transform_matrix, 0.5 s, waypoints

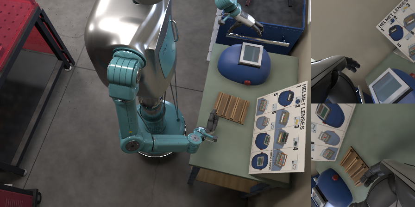R 372 -126 998, 19 98 7, 27 2 -96, 50, tips 15 14 125, 21 80 125, 4 79 125. L 438 277 1127, 14 0 -99, -99 3 -14, 96, tips 15 26 115, 21 -119 116, 4 -119 118. Base. Camera 275 -651 2244, -15 38 -91, 97 24 -6
right matrix: 0.944 0.271 0.190 0.372 -0.203 0.020 0.979 -0.126 0.262 -0.962 0.073 0.998; gripper: 0.050; thumb: 0.015 0.014 0.125; index: 0.021 0.080 0.125; middle: 0.004 0.079 0.125
left matrix: -0.028 -0.989 0.143 0.438 -1.000 0.028 -0.002 0.277 -0.002 -0.143 -0.990 1.127; gripper: 0.096; thumb: 0.015 0.026 0.115; index: 0.021 -0.119 0.116; middle: 0.004 -0.119 0.118
base: 0.000 0.000 0.000

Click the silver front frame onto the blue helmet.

done
